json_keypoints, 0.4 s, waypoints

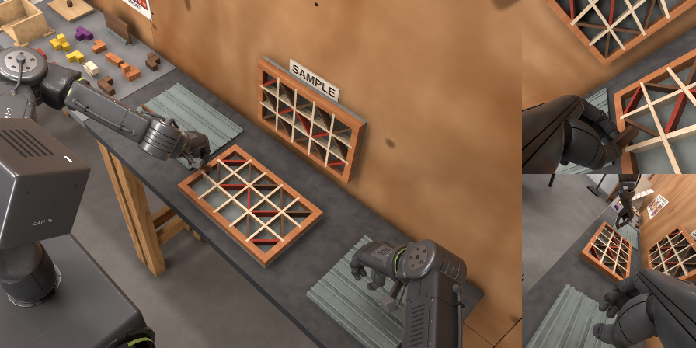R 500 -253 130, 0 0 -100, 17 99 0, 14, tips 13 26 104, 20 53 105, 5 53 105, -9 33 55, -17 33 50. L 495 225 67, 3 -1 -100, -94 -33 -2, 1, tips 13 -32 104, 21 -46 105, 5 -46 106, -8 -33 49, -18 -33 44. Base. Camera 41 -435 995, 45 45 -78, 71 -70 0
{"right": {"points": [500.4, -252.7, 250.4, 497.1, -269.3, 130.4, 502.9, -235.8, 130.4], "thumb": [13.0, 26.2, 104.4], "index": [19.5, 52.6, 105.0], "middle": [5.3, 52.8, 104.8], "ring": [-8.5, 33.4, 55.2], "little": [-17.4, 32.8, 50.0]}, "left": {"points": [491.7, 225.9, 187.3, 484.9, 221.3, 67.1, 505.1, 228.4, 67.6], "thumb": [12.7, -32.3, 104.2], "index": [20.5, -46.4, 105.1], "middle": [5.2, -46.0, 105.8], "ring": [-8.2, -33.1, 49.3], "little": [-17.8, -32.8, 44.3]}, "base": [0.0, 0.0, 0.000]}

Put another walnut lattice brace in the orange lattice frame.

{"right": {"points": [500.2, -253.3, 250.2, 496.9, -269.8, 130.2, 502.8, -236.1, 130.3], "thumb": [13.1, 26.0, 104.5], "index": [19.1, 52.4, 105.0], "ring": [-8.6, 33.5, 54.8], "little": [-17.7, 32.8, 50.3]}, "left": {"points": [473.3, 129.8, 185.3, 473.3, 122.3, 65.1, 488.9, 134.8, 66.0], "thumb": [13.9, -45.2, 99.6], "index": [18.9, -41.4, 103.4], "middle": [4.7, -38.5, 102.3], "ring": [-8.3, -33.7, 48.4], "little": [-17.8, -33.8, 43.6]}, "base": [0.0, 0.1, 0.000]}
